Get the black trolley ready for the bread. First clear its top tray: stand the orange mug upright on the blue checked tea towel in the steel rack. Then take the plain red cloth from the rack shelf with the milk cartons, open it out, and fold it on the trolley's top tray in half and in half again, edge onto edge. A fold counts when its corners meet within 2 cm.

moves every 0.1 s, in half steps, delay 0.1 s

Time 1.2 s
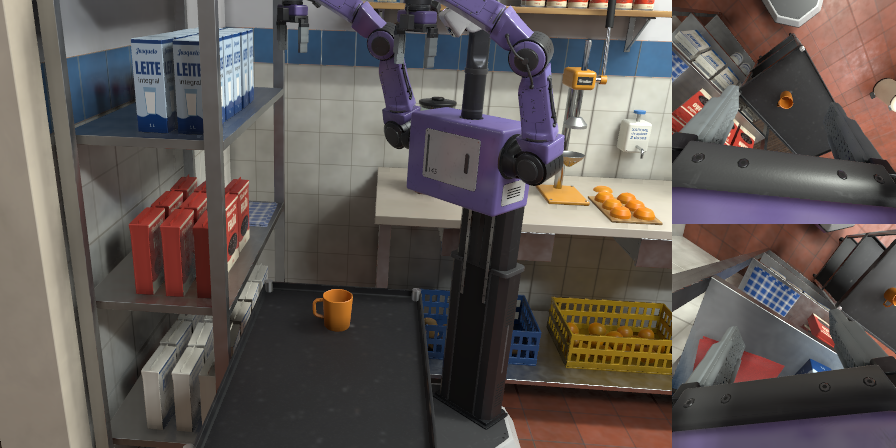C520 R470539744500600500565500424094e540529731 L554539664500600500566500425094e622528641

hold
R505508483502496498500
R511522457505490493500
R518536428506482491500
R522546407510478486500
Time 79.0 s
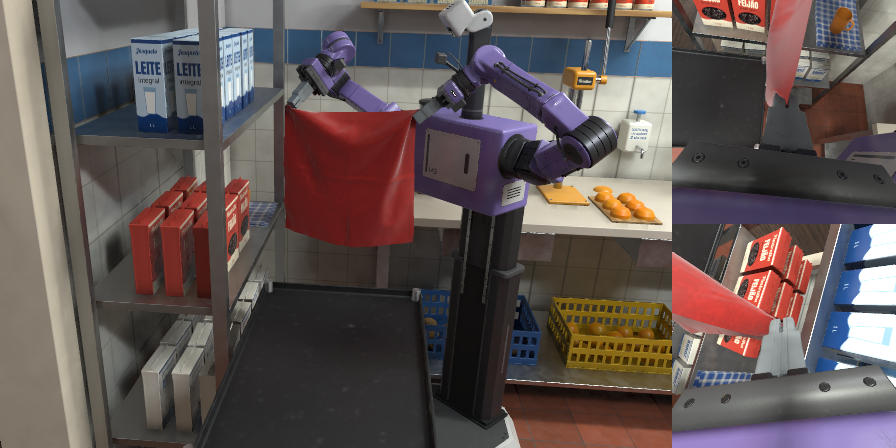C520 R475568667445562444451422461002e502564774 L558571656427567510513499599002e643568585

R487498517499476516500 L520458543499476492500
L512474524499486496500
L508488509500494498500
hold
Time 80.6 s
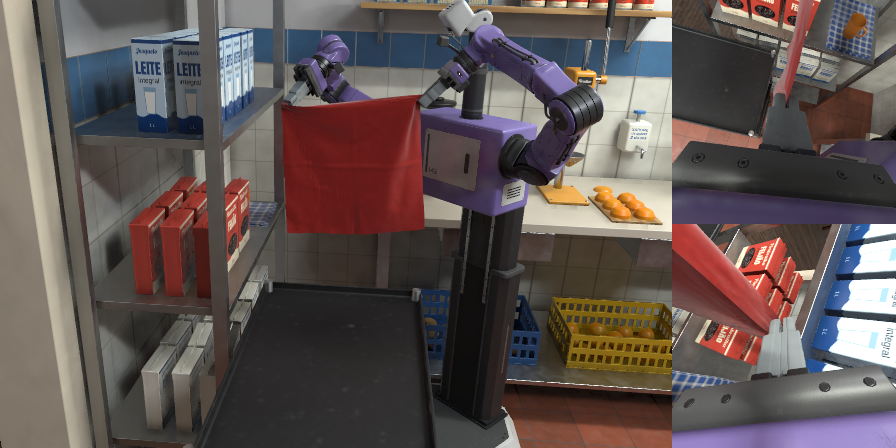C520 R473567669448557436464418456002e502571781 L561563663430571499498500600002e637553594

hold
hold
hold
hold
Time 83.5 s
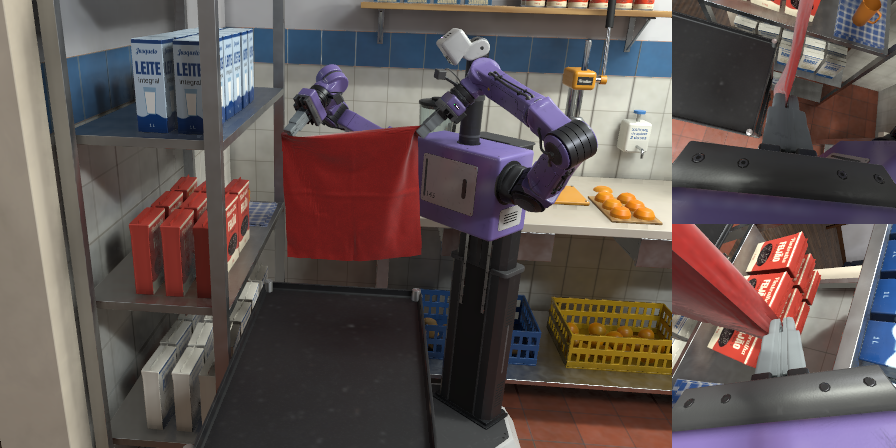C520 R473589669448557436464418456002e501592781 L561585663430571499498500600002e636573594

R498546500e500546498 L500546500e502548500
R498548498e500546498 L500546500e502550500
R498548498e500548498 L502548500e502550500
R498550498e500548498 L502548498e502552498
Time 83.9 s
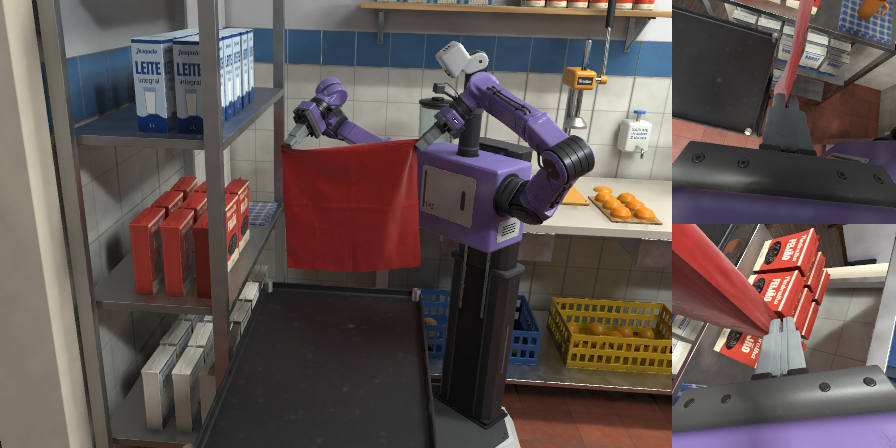C520 R473597669448557436464418456002e501601781 L561594663430571499498500600002e637582594

R498546500e500546498 L502546498e502550498
R498538500e502542498 L502538498e502546502
R500526500e501530496 L502524500e502536502
R500512500
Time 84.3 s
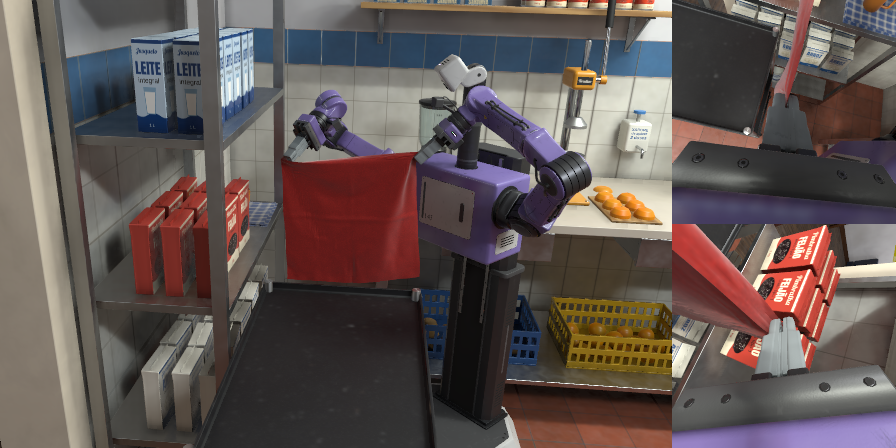C520 R473606669448557436464418456002e501610781 L561602663430571499498500600002e637591594

L502502500
hold
hold
hold
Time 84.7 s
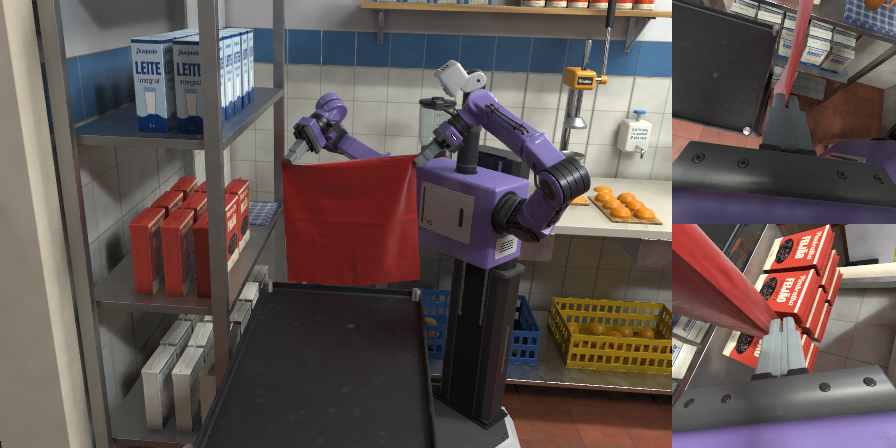C520 R473607669448557436464418456002e501612780 L561603663429571499498500600002e636593594

R492502491500500500500 L496516491
R488502480498500502500 L494530479500500498500
R486504458498498502500 L494532456501500496500
R488508435 L494522434501500496500
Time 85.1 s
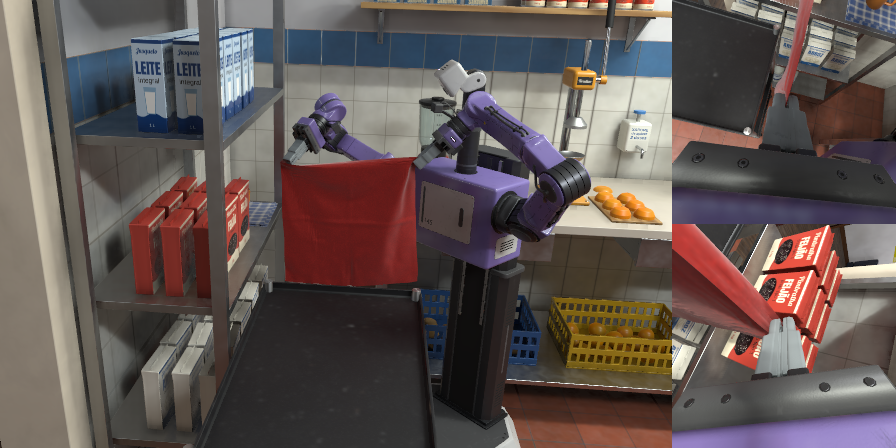C520 R472607668449557436464418456002e501611780 L560606662430571498498500600002e637595593

R492508420498500500500 L496514419501500496500
R493508416496500503500 L495512416
R493508418 L495510416500498498500
R493508418496498503500 L495510418499498496500
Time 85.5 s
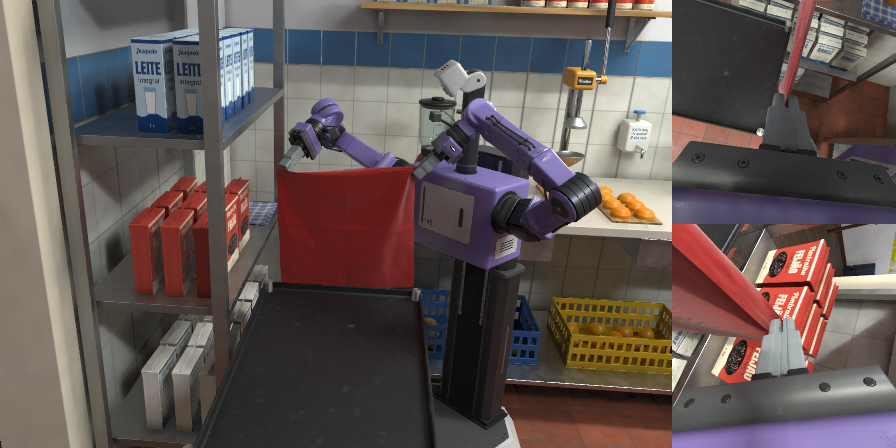C520 R471609655449556435465417456002e499606771 L559609649432573499498499600002e643602588

R491508418 L495508418
R493510416 L495510416499498496500
R493514416496500503500 L495514416499498496500
R493520418496498503500 L495522416
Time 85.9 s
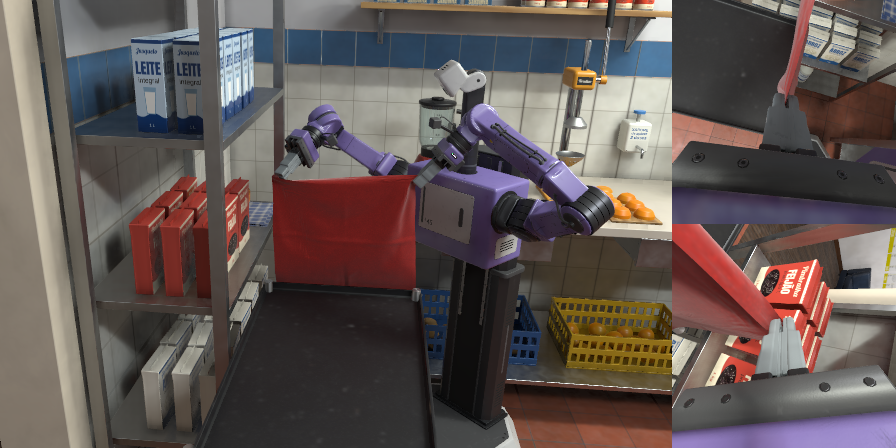C520 R469610640449555433466416457002e497602758 L558610634433574498496499600002e650609586

R491534418494498503500 L495534416501498494500
R491546416492496503500 L495548416501496492500
R493558416493496505500 L495558416500496490500
R493564416493496505500 L495564416500496490500
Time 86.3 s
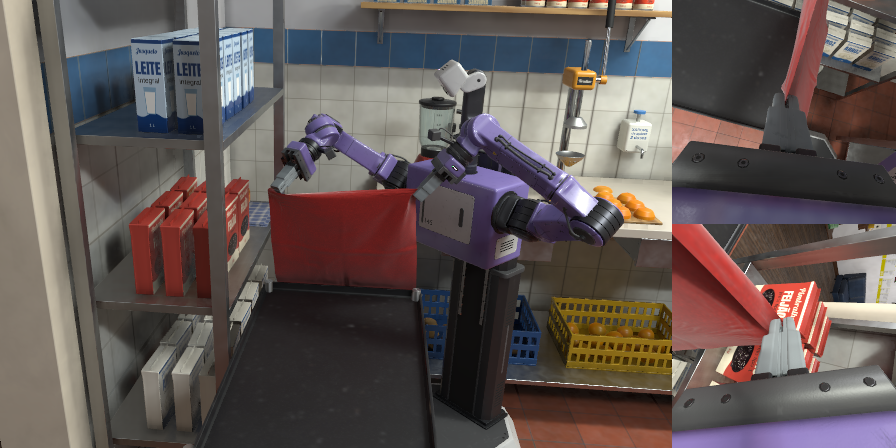C520 R468616625449552431469414459002e496601746 L557616619436577497495499600002e655615584

R493566418493496505500 L495566416500496490500
R494566420491494504500 L495568418500496490500
R494570420491494504500e490542435 L495570418500496488500
R493574418491494506500e494548430 L495574416500496488500
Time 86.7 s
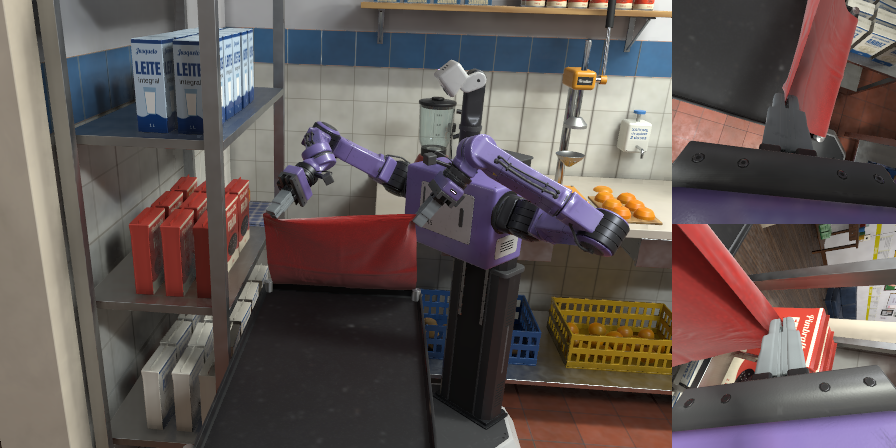C520 R467627610450547427473412461002e494605734 L556627604442581496492499600002e659621584

R493578416491494506500 L495578416500496488500
R493578416491494506500 L497580415500496488500
R495578418491494506500 L497580417502496487500
R496578419491494506500 L497580417502494487500
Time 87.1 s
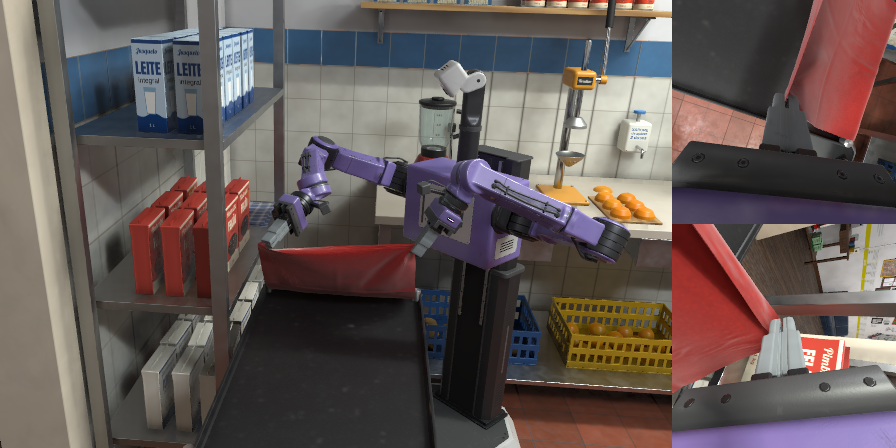C520 R466641595452542423477409465002e494614721 L554641589448585495489499599002e660625583

R494578424491494506500 L496582419500494488500
R493576428493496505500 L496584421500496490500
R495570436492496503500 L497582427500496490500
R498564443492496503500 L498578433499498492500
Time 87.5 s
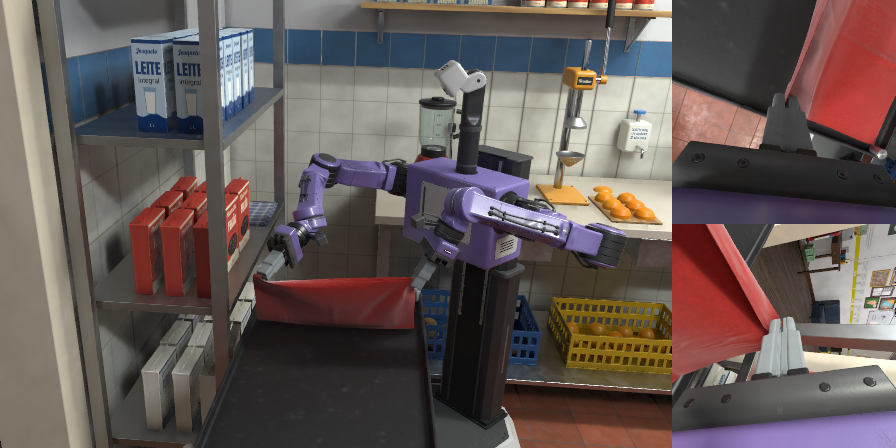C520 R465655581454536419482407469002e497625709 L553655574455589495486499599002e659628582

R498558454492496503500 L499576439499498492500
R497554460494496503500 L498576441499498494500
R498546468494498503500 L498576443501498494500e482526493
R499540472496498503500 L498578443501498494500e481526493
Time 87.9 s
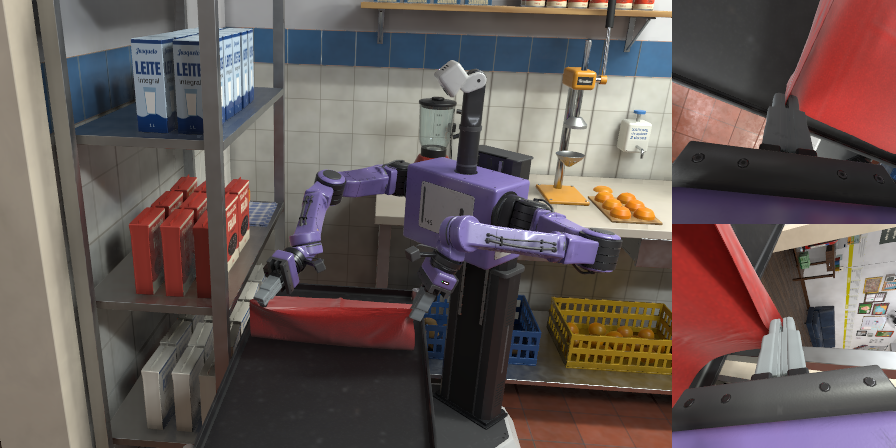C520 R464666571456532416485405472002e501635699 L553669562460591494484499599002e656630581

R500534476496498503500 L498580443499498494500
R498532476496498503500 L498576443499498494500
R498530480496498503500 L499570449499498494500
R499524482496498503500 L498560458499498494500
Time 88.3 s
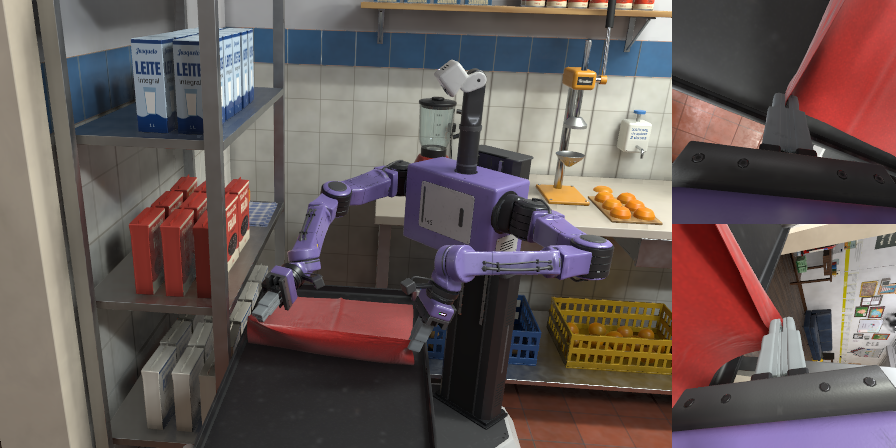C520 R464673566457529415487404474002e507642694 L552683552464593494483499598002e652634580

R500514490 L501540471
R499506496 L502518487
hold
hold
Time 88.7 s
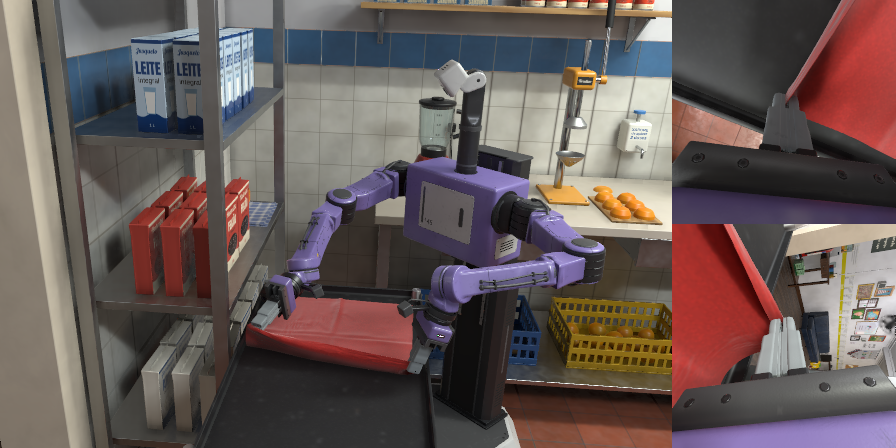C520 R464677564457528414488404475002e510645691 L551691546466594494482500598002e648636579

hold
hold
R500490502504498499500 L502480510500500498500
R501478504508498501500 L502454522497502494500
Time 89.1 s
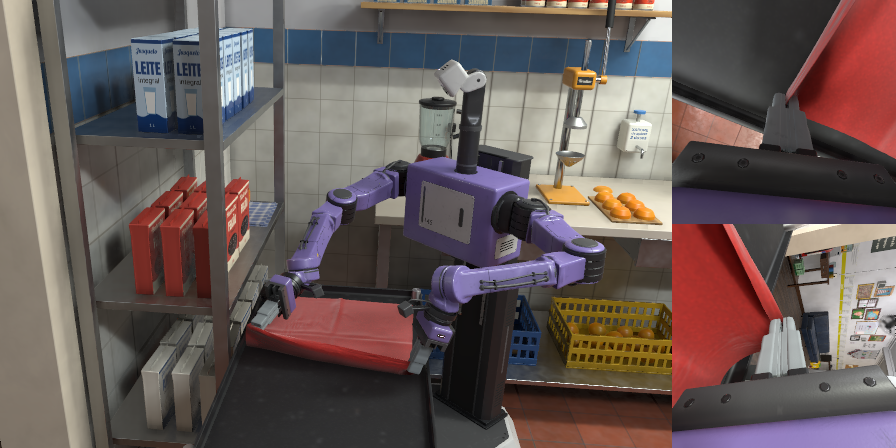C520 R464677564457528414488404475002e510645691 L552691546466594494482500598002e649636579

R499464508512496500500 L502426536492504491500
R501458514516494499500 L504410546490504490500
R500456524520494498500e483434519 L504408558490504488500
R501460540524492500500e472432536 L506414570489506486500
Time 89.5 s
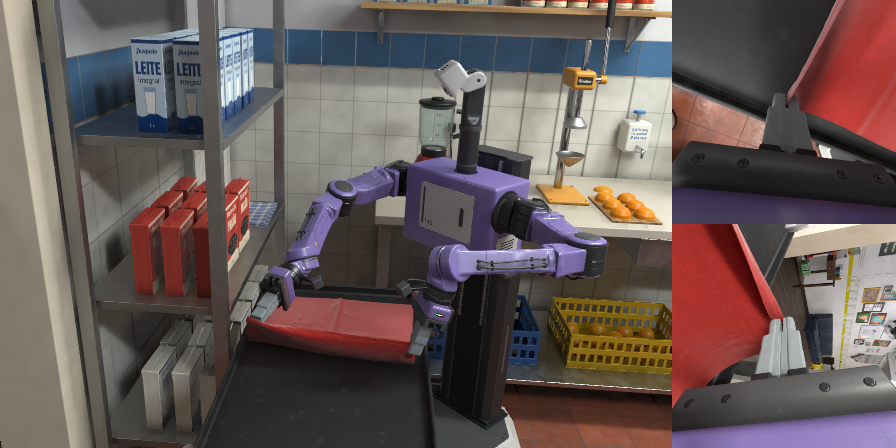C520 R464671565459533415489406468002e509638691 L552680551470595490484505599002e649631579

R505466562528490499500e460430558 L507430584489506482500
R509470582532488498500e454432571 L509446596486508480500
R511476596532488498500 L509462604484508480500
R512482601532490498500 L511474608484508480500
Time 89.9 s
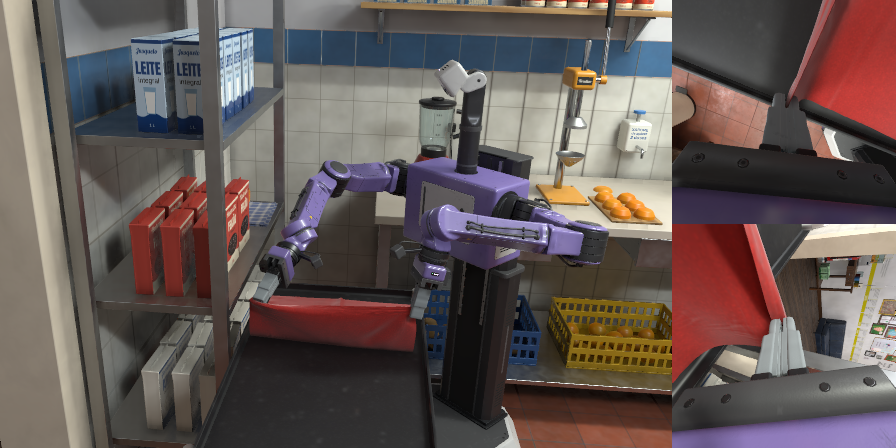C520 R464665575464547420491413452002e502625700 L553666566479597484488514598002e648624580

R513490605532490498500 L512484610486508480500
R513496607532490498500 L512494610486508480500
R512506610532490498500 L512504610486508480500
R512514610532490498500 L511514608486508480500
